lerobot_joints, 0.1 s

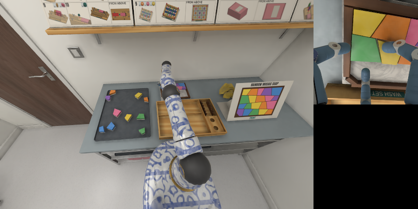R joints -12 76 -37 32 35 73 103, 733 21 48, 7 -4 -100, -34 -94 1, 60, tips 0 -38 139, 34 20 140, -32 18 139. Torso joints 588. Base. Camera 15 146 745, 61 -4 -79, -6 -100 0
{"j1.pos": -11.9, "j2.pos": 76.5, "j3.pos": -37.0, "j4.pos": 31.8, "j5.pos": 35.1, "j6.pos": 73.3, "j7.pos": 103.1, "grip.pos": 42, "thumb_x.pos": 0.0, "thumb_y.pos": -37.8, "thumb_z.pos": 139.4, "index_x.pos": 34.2, "index_y.pos": 19.9, "index_z.pos": 140.0, "middle_x.pos": -31.9, "middle_y.pos": 18.2, "middle_z.pos": 138.6, "t1.pos": 587.8, "forward.pos": 0.0, "left.pos": 0.0, "turn_left.pos": 0.0}

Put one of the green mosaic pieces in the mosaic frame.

{"j1.pos": -13.6, "j2.pos": 73.5, "j3.pos": -36.9, "j4.pos": 35.6, "j5.pos": 34.5, "j6.pos": 73.5, "j7.pos": 101.2, "grip.pos": 44, "thumb_x.pos": 0.0, "thumb_y.pos": -37.0, "thumb_z.pos": 138.8, "index_x.pos": 37.1, "index_y.pos": 21.2, "index_z.pos": 140.9, "middle_x.pos": -31.9, "middle_y.pos": 18.1, "middle_z.pos": 138.7, "t1.pos": 587.9, "forward.pos": 0.0, "left.pos": 0.2, "turn_left.pos": 0.0}
